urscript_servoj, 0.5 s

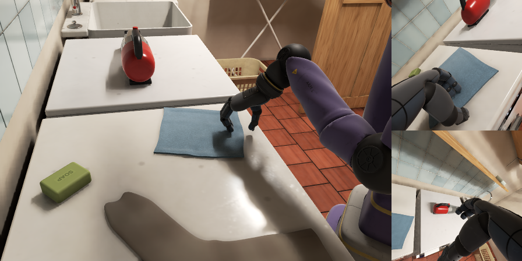R joints 121 5 -85 82 -99 93 -103, 486 37 479, 0 0 -100, 100 0 0, 83, tips 17 -11 104, 26 92 107, 7 92 107. L joints 17 19 -40 108 -8 -93 68, 432 176 24, -4 -4 -100, -87 -48 5, 36, tips 17 -14 105, 26 -66 106, 7 -66 106. Torso joints 441. Camera 192 811 452, 42 -72 -56, -85 -52 4
servoj([2.1070, 0.0906, -1.4899, 1.4369, -1.7343, 1.6163, -1.8059]) # right
rq_move(0) # right
set_thumb([0.017, -0.011, 0.104]) # right
set_index([0.026, 0.092, 0.107]) # right
set_middle([0.007, 0.092, 0.107]) # right
servoj([0.2885, 0.3386, -0.6950, 1.8841, -0.1356, -1.6253, 1.1952]) # left
rq_move(143) # left
set_thumb([0.017, -0.014, 0.105]) # left
set_index([0.026, -0.066, 0.106]) # left
set_middle([0.007, -0.066, 0.106]) # left
set_torso([0.441])

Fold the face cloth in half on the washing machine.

servoj([2.1066, 0.0901, -1.4902, 1.4350, -1.7345, 1.6157, -1.8073]) # right
servoj([0.2822, 0.3372, -0.6968, 1.8608, -0.1406, -1.5985, 1.2008]) # left
rq_move(142) # left
set_thumb([0.017, -0.015, 0.105]) # left
set_index([0.026, -0.067, 0.106]) # left
set_middle([0.007, -0.067, 0.106]) # left
